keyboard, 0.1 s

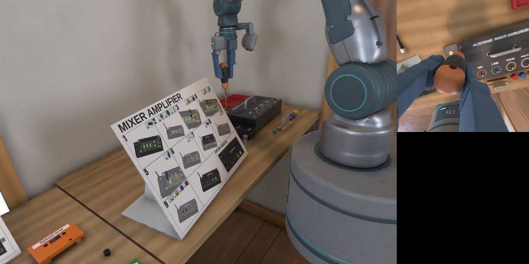R 101 254 1034, 0 100 0, 94 0 35, 31. Base. Camera 1282, -3 43 90, 100 7 0

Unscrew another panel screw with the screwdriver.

> r3 x8
